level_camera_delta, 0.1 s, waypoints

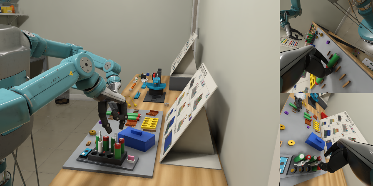R -68 315 698, 10 99 -8, 76 -3 65, 14, tips 15 26 124, 15 68 125, 7 43 72. L -91 417 1080, 34 94 -5, 13 0 99, 5, tips 15 -33 123, 16 -61 125, 7 -45 63. Camera 442, 1 28 96, 100 -2 0

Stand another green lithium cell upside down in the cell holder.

R492489515494483495501t500499501i501499500m500500502 L500501500500501500495t501491497i502509497m500501501
